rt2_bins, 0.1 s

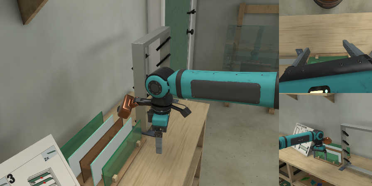R 530 -164 121, 0 0 -100, 0 100 0, 110. Camera 440 485 638, 22 -87 -45, -97 -22 -4

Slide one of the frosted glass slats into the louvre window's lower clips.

0 128 128 128 128 128 128 93
